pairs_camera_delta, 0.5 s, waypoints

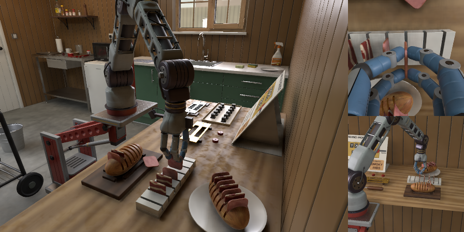R 4 121 659, -1 93 37, 45 -33 83, 0, tips 18 -8 146, 18 8 146, -18 8 146, -18 -8 146. Camera 446, 1 -93 -37

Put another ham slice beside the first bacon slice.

position x=-8 y=-46 z=-15 rotation rx=+0.1 ry=+0.0 rz=+0.0 thumb thumb_x=+0 thumb_y=+6 thumb_z=-3 index index_x=+0 index_y=-10 index_z=-4 middle middle_x=+0 middle_y=-9 middle_z=-4 ring ring_x=+0 ring_y=+8 ring_z=-3
